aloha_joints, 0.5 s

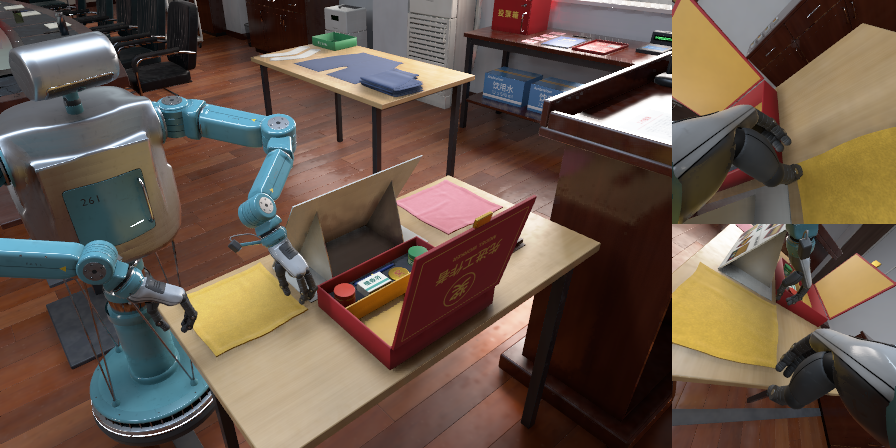R joints 99 26 -105 89 85 -38 7, 546 -21 93, -1 -1 -100, 51 86 -1, 24, tips 16 28 124, 21 66 125, 4 67 125. L joints 90 44 -98 94 44 -65 81, 606 253 64, 0 0 -100, -96 -29 0, 33, tips 15 -23 124, 21 -71 125, 4 -71 125. Torso joints 258. Base. Camera 1433 -224 854, -68 50 -53, 62 79 -5
[1.573, 0.770, -1.716, 1.638, 0.773, -1.141, 1.413, 0.35, 0.015, -0.023, 0.124, 0.021, -0.071, 0.125, 0.004, -0.071, 0.125, 1.720, 0.449, -1.827, 1.561, 1.484, -0.671, 0.119, 0.25, 0.016, 0.028, 0.124, 0.021, 0.066, 0.125, 0.004, 0.067, 0.125, 0.258, 0.000, 0.000, 0.000]

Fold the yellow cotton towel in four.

[1.541, 0.782, -1.721, 1.663, 0.729, -1.139, 1.456, 0.31, 0.015, -0.024, 0.124, 0.021, -0.070, 0.125, 0.004, -0.069, 0.126, 1.662, 0.184, -1.839, 1.397, 0.994, -0.832, 0.980, 0.32, 0.015, 0.024, 0.125, 0.021, 0.069, 0.125, 0.004, 0.069, 0.125, 0.258, 0.000, 0.000, 0.000]
